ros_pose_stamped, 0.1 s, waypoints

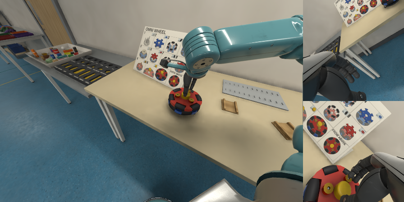R 461 -306 113, 2 -3 -100, 57 -82 3, 39, tips 15 19 124, 24 74 125, 6 74 126. L 363 361 173, 0 0 -100, -82 58 0, 31, tips 15 -24 125, 24 -70 126, 6 -70 125. Base. Head -23 44. Camera 203 -31 382, 66 -27 -70, -38 -92 0
right_pose: {position: {x: 0.4609, y: -0.3064, z: 0.1133}, orientation: {x: 0.954, y: 0.301, z: 0.004, w: 0.016}}
right_gripper: {position: 0.0393}
right_thumb: {thumb_x: 0.0148, thumb_y: 0.0194, thumb_z: 0.1245}
right_index: {index_x: 0.0244, index_y: 0.0737, index_z: 0.1254}
right_middle: {middle_x: 0.0060, middle_y: 0.0738, middle_z: 0.1255}
left_pose: {position: {x: 0.3628, y: 0.3607, z: 0.1726}, orientation: {x: 0.460, y: -0.888, z: 0.000, w: 0.000}}
left_gripper: {position: 0.0313}
left_thumb: {thumb_x: 0.0150, thumb_y: -0.0237, thumb_z: 0.1248}
left_index: {index_x: 0.0243, index_y: -0.0699, index_z: 0.1258}
left_middle: {middle_x: 0.0063, middle_y: -0.0701, middle_z: 0.1250}
base: {forward: 0.0000, left: 0.0000, turn_left: 0.000}
head: {pan: -0.394, tilt: 0.773}

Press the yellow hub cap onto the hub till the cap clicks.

right_pose: {position: {x: 0.4610, y: -0.3064, z: 0.1132}, orientation: {x: 0.954, y: 0.301, z: 0.005, w: 0.017}}
right_gripper: {position: 0.0164}
right_thumb: {thumb_x: 0.0148, thumb_y: 0.0319, thumb_z: 0.1245}
right_index: {index_x: 0.0238, index_y: 0.0617, index_z: 0.1254}
right_middle: {middle_x: 0.0060, middle_y: 0.0607, middle_z: 0.1256}
left_pose: {position: {x: 0.3629, y: 0.3604, z: 0.1724}, orientation: {x: 0.461, y: -0.888, z: 0.000, w: -0.001}}
left_gripper: {position: 0.0319}
left_thumb: {thumb_x: 0.0149, thumb_y: -0.0238, thumb_z: 0.1248}
left_middle: {middle_x: 0.0062, middle_y: -0.0692, middle_z: 0.1249}
base: {forward: -0.0001, left: -0.0002, turn_left: 0.000}
head: {pan: -0.391, tilt: 0.773}
